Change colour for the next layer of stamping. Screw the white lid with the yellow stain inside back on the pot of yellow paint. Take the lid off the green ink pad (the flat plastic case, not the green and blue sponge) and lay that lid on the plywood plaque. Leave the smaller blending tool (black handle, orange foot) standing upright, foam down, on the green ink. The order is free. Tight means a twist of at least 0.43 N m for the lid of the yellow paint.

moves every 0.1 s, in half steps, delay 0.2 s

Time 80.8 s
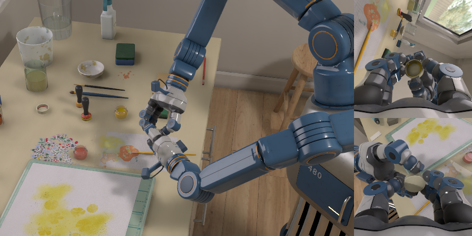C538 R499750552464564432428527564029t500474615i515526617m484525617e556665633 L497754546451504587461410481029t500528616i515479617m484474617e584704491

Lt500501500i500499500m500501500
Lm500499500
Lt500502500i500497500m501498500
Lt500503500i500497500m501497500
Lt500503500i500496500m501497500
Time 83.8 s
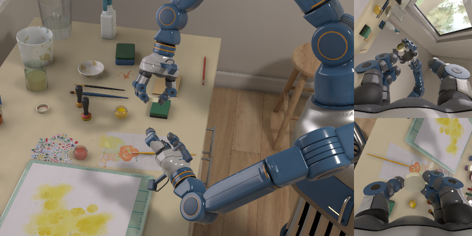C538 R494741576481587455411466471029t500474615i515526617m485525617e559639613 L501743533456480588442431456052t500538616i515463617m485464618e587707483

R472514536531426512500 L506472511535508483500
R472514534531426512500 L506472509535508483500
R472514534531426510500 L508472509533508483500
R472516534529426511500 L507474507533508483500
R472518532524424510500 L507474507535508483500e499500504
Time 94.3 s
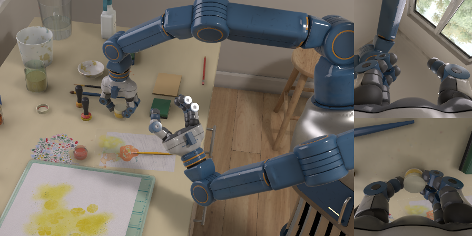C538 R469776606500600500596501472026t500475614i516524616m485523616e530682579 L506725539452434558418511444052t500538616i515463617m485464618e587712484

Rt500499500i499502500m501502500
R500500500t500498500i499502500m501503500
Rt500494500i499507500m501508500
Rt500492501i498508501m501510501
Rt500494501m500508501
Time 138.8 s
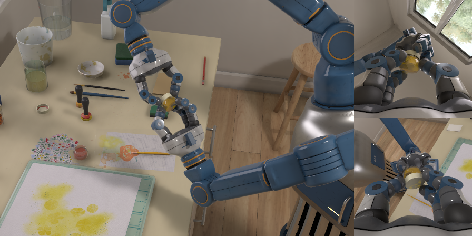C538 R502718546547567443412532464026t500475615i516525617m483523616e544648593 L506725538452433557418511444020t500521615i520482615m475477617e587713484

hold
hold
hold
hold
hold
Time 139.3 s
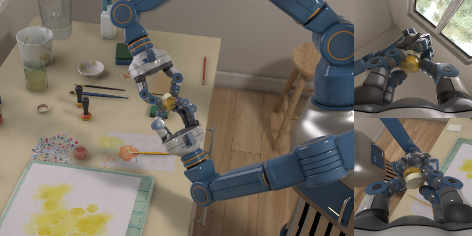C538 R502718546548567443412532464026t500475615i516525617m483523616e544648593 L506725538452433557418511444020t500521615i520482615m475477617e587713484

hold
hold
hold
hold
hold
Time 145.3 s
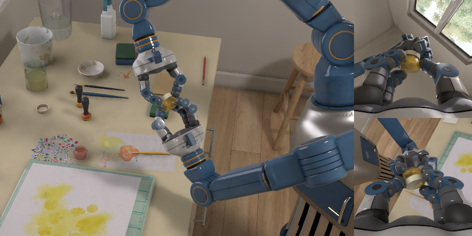C538 R503717545538576448408525470026t500476614i516525617m483523616e549641592 L506725538453433557418511444022t500522615i520480616m475476617e587713484

hold
hold
hold
hold
Li496498501m509501500
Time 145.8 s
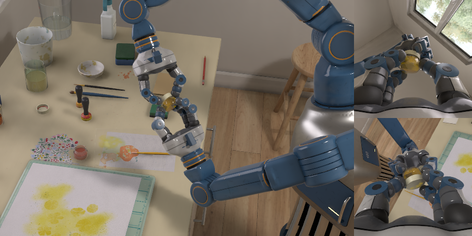C538 R503717545538576448408525470026t500476614i516525617m483523616e549641592 L506725538453433557418511444022t500522615i520480616m475476617e587713484

Lt500500499
hold
hold
Lt500500501
hold
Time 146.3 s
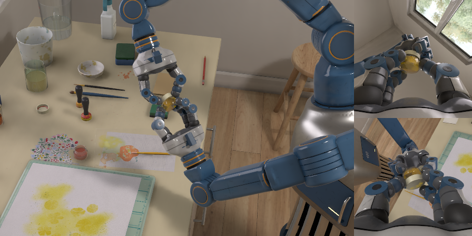C538 R503717545538576448408525470026t500476614i516525617m483524616e549641592 L506725538453433557418511444022t500522615i520480616m475476617e587713484

R504500497500500502500
Lm509501501
R503498495503500506500 Li495498501
R503498495505502507500
R505498495505502507500
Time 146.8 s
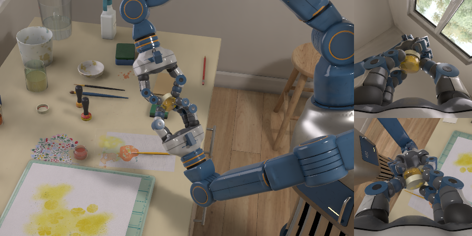C538 R503717545538577448408525470026t500476614i517525617m482524616e550641592 L506725538453433557418511444023t500523616i521479616m476476617e587713484

R505498495505502507500 Lm509502500
R503500495503500507500
R503500495503500504500
Rt500501501m501496499
hold
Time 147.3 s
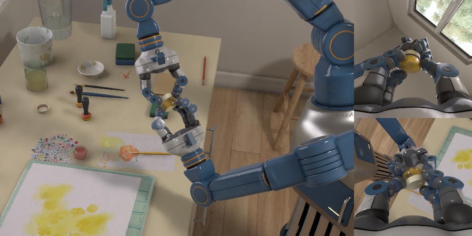C538 R503717545532581451406520473025t500476614i517525616m482524616e552638592 L506725538453433557418511444024t500523616i520478617m476477617e587713484

R505498495
hold
hold
Rt500502499i500497500m503495498
hold
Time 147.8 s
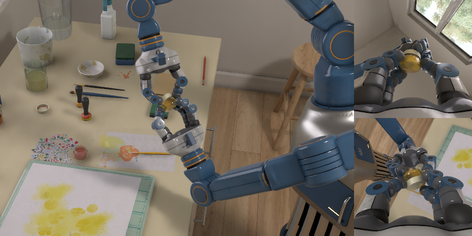C538 R503717545531582452406520474025t500476616i517523616m481524617e553637592 L506725538453433557417511445025t500524616i519477617m477476617e587713484

Rm503494497
hold
hold
hold
hold
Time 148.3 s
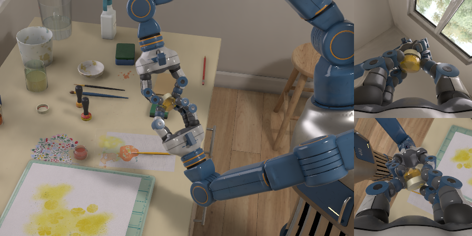C538 R503717545531582452406520474025t500476615i517522617m481525617e553637592 L506725538453433557418511445025t500524616i519477617m477476617e587712484

hold
hold
hold
Ri498498500m504494498
hold
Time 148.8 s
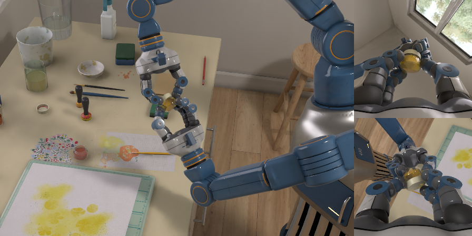C538 R503717545531582452406520474025t500476615i517522617m481525617e553637592 L506725538453433557418511445025t500524616i519477617m477476617e587712484

hold
hold
hold
hold
hold
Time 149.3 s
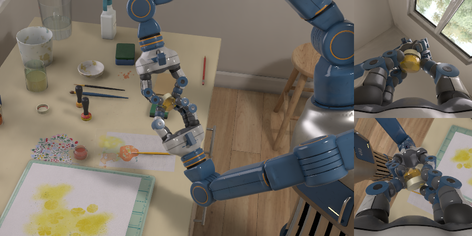C538 R503717545531582452406520474025t500476615i517522617m481525617e553637592 L506725538453433557418511444025t500524616i519477617m477476617e587712484

hold
hold
hold
Ri498498499m505494497
hold
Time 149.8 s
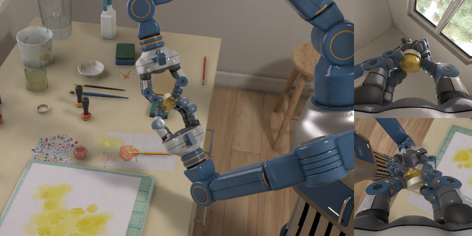C538 R503717545531582452406520474025t500476615i517522617m481525617e553637592 L506725538453433557418511444025t500524616i519477617m477476617e587712484

hold
hold
hold
hold
hold
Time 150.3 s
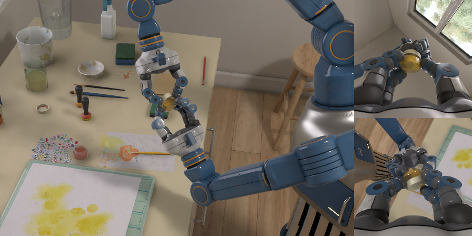C538 R503717545531582452406520474025t500476615i517522617m482525617e553637592 L506725538453433557418511444025t500524616i519477617m477476617e587712484

hold
hold
hold
hold
Rt500502500i497499500m506494498
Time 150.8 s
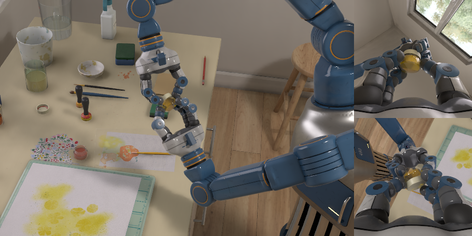C538 R503717545531582452406520474025t500476615i517522617m482525617e553637592 L506725538453433557418511444025t500524616i519477617m477476617e587712484

hold
hold
hold
hold
hold
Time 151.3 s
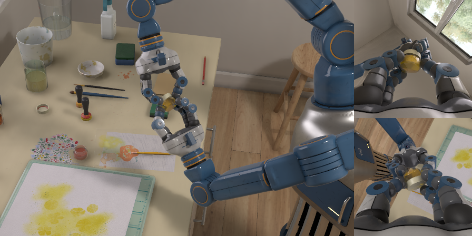C538 R503717545531582452406520474025t500477616i517523617m482525617e553637592 L506725538453433557418511444025t500524616i519477617m478476617e587712484

hold
hold
hold
hold
hold
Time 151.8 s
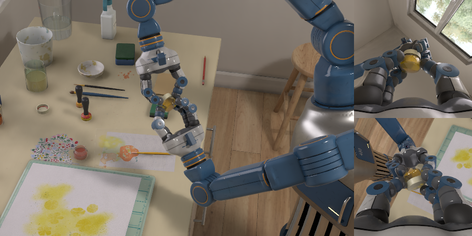C538 R503717545531582452406520474025t500477616i517523617m482525617e553637592 L506725538453433557418511444025t500524616i519477617m478476617e587712484

hold
hold
hold
hold
hold
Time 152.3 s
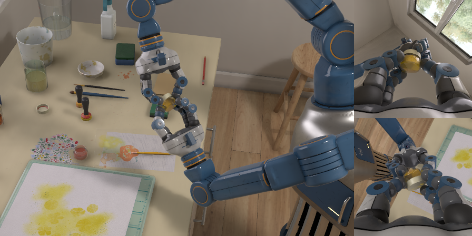C538 R503717545531582452406520474025t500477616i517523617m482525617e553637592 L506725538453433557418511444025t500524616i519477617m478476617e587712484

hold
hold
hold
hold
Rt500502499i496499499
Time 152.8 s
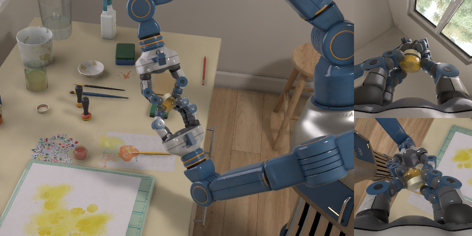C538 R503717545531582452406520474025t500477616i517523617m482525617e553637592 L506725538453433557418511444025t500524616i519477617m478476617e587712484

hold
hold
hold
hold
hold
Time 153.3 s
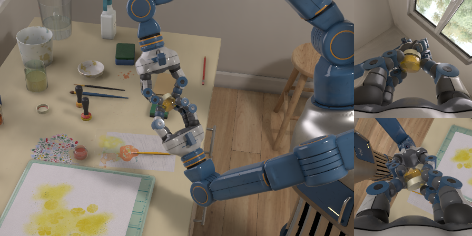C538 R503717545531582452406520474025t500477615i516523617m482525617e553637592 L506725538453433557418511444025t500524616i519477617m478476617e587712484

hold
hold
hold
hold
hold
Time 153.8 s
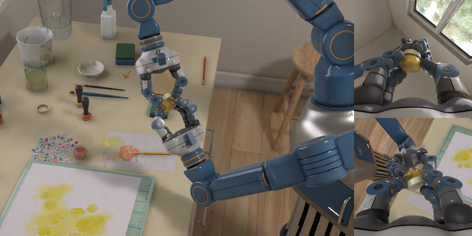C538 R503717545531582452406520474025t500477615i516523617m482525617e553637592 L506725538453433557418511444025t500524616i519477617m478476617e587712484

hold
hold
hold
hold
hold
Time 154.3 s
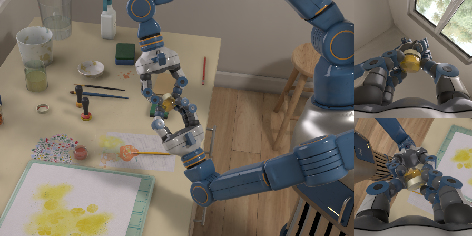C538 R503717545531582452406520474025t500477615i516523617m482525617e553637592 L506725538453433557418511444025t500524616i519477617m478476617e587712484

hold
hold
hold
hold
hold
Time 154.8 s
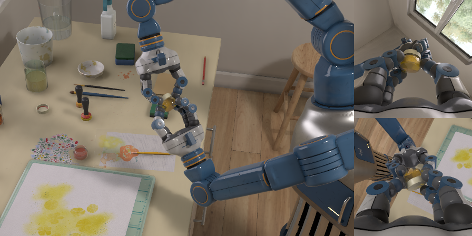C538 R503717545531582452406520474025t500477615i516523617m482525617e553637592 L506725538453433557418511444025t500524616i519477617m478476617e587712484

Ri497499500m505494497
hold
hold
hold
hold
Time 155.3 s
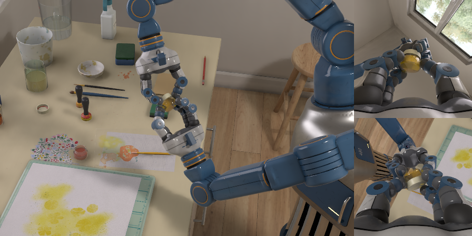C538 R503717545531582452406520474025t500477615i516523617m482525617e553637592 L506725538453433557418511444025t500524616i519477617m478476617e587712484

hold
hold
hold
hold
hold
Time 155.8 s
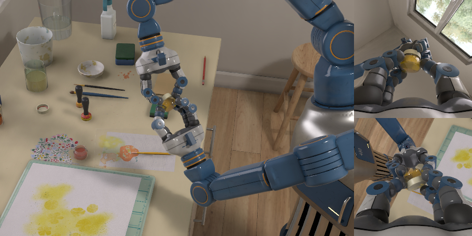C538 R503717545531582452406520474025t500477615i516523617m482525617e553637592 L506725538453433557418511444025t500524616i519477617m478476617e587712484

hold
hold
Lt500498499i496502500m507503500
Lt500495498i496504499m507505499
hold
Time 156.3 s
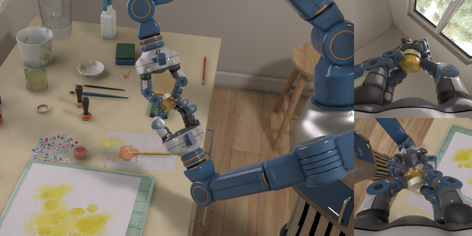C538 R503717545531582452406520474025t500477615i516523617m482525617e553637592 L506725538453433557418511444025t500524616i519477617m478476617e587712484

Lt500495498
hold
Li496504499
hold
hold
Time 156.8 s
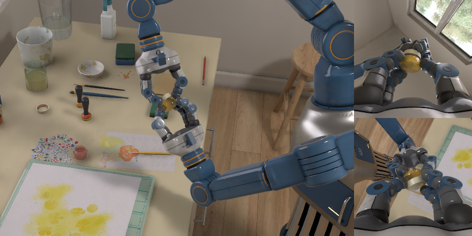C538 R503717545531582452406520474025t500477615i516523617m482525617e553637592 L506725538453433557418511444024t500523616i519477617m478477617e587712484

hold
hold
hold
hold
hold
